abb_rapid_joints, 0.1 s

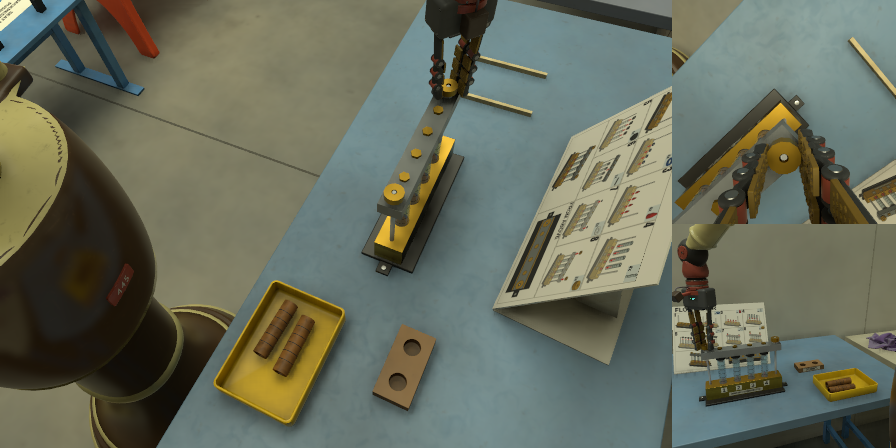R joints -39 46 25 59 0 50 90, 603 469 1026, 0 0 -100, 77 64 0, 29. Torso joints 422. Camera 648 -201 1668, -20 48 -86, 96 28 -7
MoveAbsJ [-39.3,46.0,25.2,58.5,-0.1,49.9,89.6], vmax, fine, tool0;
g_MoveTo 28.6;
Set_torso [422.3];

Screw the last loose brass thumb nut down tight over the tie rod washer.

MoveAbsJ [-39.2,45.9,25.2,58.7,0.0,49.9,119.0], vmax, fine, tool0;
g_MoveTo 22.1;
